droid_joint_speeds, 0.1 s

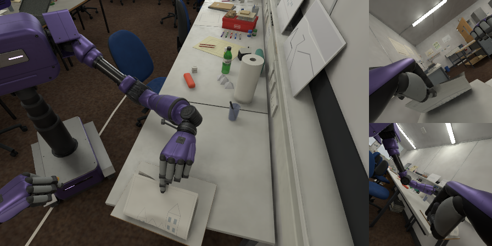R joints 71 24 -64 72 139 -59 -79, 791 54 133, -10 69 -72, -10 71 69, 0, tips 37 77 141, 30 82 217, 11 76 130, -17 70 116, -39 68 105. L joints 56 29 -5 59 91 -67 -62, 1039 442 145, 42 -51 -75, -52 55 -66, 0, tips 26 -69 219, 28 -95 221, 11 -79 110, -18 -75 98, -39 -73 89. Torso joints 320. Camera 1433 297 977, -58 36 -73, 53 85 0

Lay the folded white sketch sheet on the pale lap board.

[0.00, 0.00, 0.00, 0.00, 0.00, 0.00, 0.00, 1.00, 0.000, 0.000, 0.000, 0.000, 0.000, 0.000, 0.000, 0.000, 0.000, 0.000, 0.000, 0.000, 0.000, 0.000, 0.000, -0.15, 0.02, 0.12, -0.01, 0.14, -0.05, -0.19, 1.00, 0.000, 0.000, 0.000, 0.000, 0.000, 0.000, 0.000, 0.000, 0.000, 0.000, 0.000, 0.000, 0.000, 0.000, 0.000, 0.000]
